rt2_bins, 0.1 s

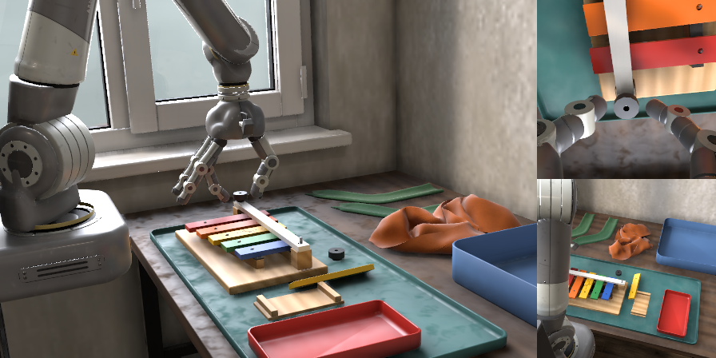R 415 152 847, 0 0 -100, -99 13 0, 42, tips 0 -33 176, 30 114 165, 0 31 178, -30 117 164. Camera 22 -1067 1197, 34 91 -25, 93 -36 -5

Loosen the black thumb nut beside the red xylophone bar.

0 128 128 128 128 128 116 184 128 128 128 128 129 127 128 128 128 128 128 128
